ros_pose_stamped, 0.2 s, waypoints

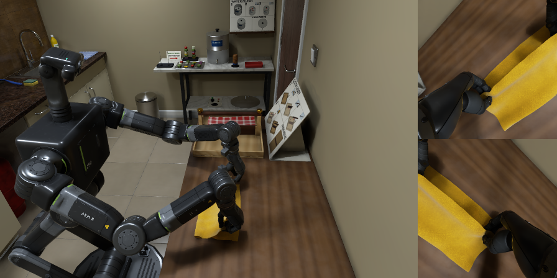R 575 -139 45, -49 3 -87, 87 12 -49, 0, tips 17 46 121, 23 56 125, 6 54 124, -10 43 56, -22 42 51. L 579 98 46, -50 -1 -87, -86 15 49, 0, tips 15 -46 121, 24 -56 125, 5 -55 124, -10 -43 56, -22 -42 51. Base. Camera 633 -811 833, -11 84 -54, 99 10 -4
right_pose: {position: {x: 0.5750, y: -0.1387, z: 0.0448}, orientation: {x: -0.645, y: -0.720, z: 0.159, w: 0.200}}
right_gripper: {position: 0.0000}
right_thumb: {thumb_x: 0.0165, thumb_y: 0.0462, thumb_z: 0.1210}
right_index: {index_x: 0.0235, index_y: 0.0561, index_z: 0.1253}
right_middle: {middle_x: 0.0056, middle_y: 0.0545, middle_z: 0.1243}
right_ring: {ring_x: -0.0105, ring_y: 0.0426, ring_z: 0.0557}
right_little: {little_x: -0.0220, little_y: 0.0418, little_z: 0.0509}
left_pose: {position: {x: 0.5792, y: 0.0982, z: 0.0458}, orientation: {x: 0.630, y: -0.732, z: -0.165, w: 0.200}}
left_gripper: {position: 0.0000}
left_thumb: {thumb_x: 0.0154, thumb_y: -0.0458, thumb_z: 0.1215}
left_index: {index_x: 0.0237, index_y: -0.0560, index_z: 0.1248}
left_middle: {middle_x: 0.0054, middle_y: -0.0547, middle_z: 0.1241}
left_ring: {ring_x: -0.0100, ring_y: -0.0427, ring_z: 0.0560}
left_little: {little_x: -0.0219, little_y: -0.0419, little_z: 0.0507}
base: {forward: 0.0000, left: 0.0000, turn_left: 0.000}

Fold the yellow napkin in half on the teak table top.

right_pose: {position: {x: 0.5816, y: -0.1398, z: 0.0400}, orientation: {x: -0.642, y: -0.718, z: 0.168, w: 0.211}}
right_thumb: {thumb_x: 0.0167, thumb_y: 0.0532, thumb_z: 0.1180}
right_index: {index_x: 0.0220, index_y: 0.0489, index_z: 0.1227}
right_middle: {middle_x: 0.0055, middle_y: 0.0495, middle_z: 0.1218}
right_ring: {ring_x: -0.0107, ring_y: 0.0429, ring_z: 0.0553}
right_little: {little_x: -0.0212, little_y: 0.0410, little_z: 0.0516}
left_pose: {position: {x: 0.5847, y: 0.0980, z: 0.0400}, orientation: {x: 0.628, y: -0.729, z: -0.172, w: 0.210}}
left_thumb: {thumb_x: 0.0166, thumb_y: -0.0541, thumb_z: 0.1181}
left_index: {index_x: 0.0217, index_y: -0.0495, index_z: 0.1227}
left_middle: {middle_x: 0.0060, middle_y: -0.0517, middle_z: 0.1222}
left_ring: {ring_x: -0.0102, ring_y: -0.0429, ring_z: 0.0560}
left_little: {little_x: -0.0216, little_y: -0.0419, little_z: 0.0506}
